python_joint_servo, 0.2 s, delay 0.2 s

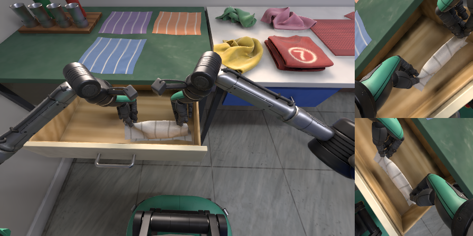R joints 67 29 -63 112 56 -89 47, 433 10 742, -42 -1 -91, 81 44 -38, 0, tips 12 42 124, 17 49 125, 3 51 127, -13 48 121, -28 49 109. L joints 37 51 -30 125 51 -91 36, 438 181 725, -36 -1 -93, -91 22 35, 0, tips 16 -38 125, 23 -53 126, 3 -51 127, -13 -47 122, -27 -49 110. Torso joints 134. Base. Camera 198 3 1151, 52 3 -85, 4 -100 -1
right.servo_j([1.168, 0.504, -1.099, 1.955, 0.986, -1.562, 0.827])
right.gripper.move(0.000)
right.move_thumb(0.012, 0.042, 0.124)
right.move_index(0.017, 0.049, 0.125)
right.move_middle(0.003, 0.051, 0.127)
right.move_ring(-0.013, 0.048, 0.121)
right.move_little(-0.028, 0.049, 0.109)
left.servo_j([0.641, 0.886, -0.528, 2.183, 0.894, -1.584, 0.625])
left.gripper.move(0.000)
left.move_thumb(0.016, -0.038, 0.125)
left.move_index(0.023, -0.053, 0.126)
left.move_middle(0.003, -0.051, 0.127)
left.move_ring(-0.013, -0.047, 0.122)
left.move_little(-0.027, -0.049, 0.110)
torso.move(0.134)
base.move(0.000, 0.000, 0.000)

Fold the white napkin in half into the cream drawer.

right.servo_j([1.182, 0.490, -1.118, 1.916, 1.011, -1.577, 0.870])
right.move_thumb(0.017, 0.065, 0.113)
right.move_index(0.019, 0.036, 0.119)
right.move_middle(0.005, 0.041, 0.122)
right.move_ring(-0.013, 0.047, 0.121)
left.servo_j([0.635, 0.883, -0.536, 2.169, 0.892, -1.573, 0.611])
left.move_thumb(0.018, -0.066, 0.113)
left.move_index(0.020, -0.037, 0.120)
left.move_middle(0.005, -0.041, 0.122)
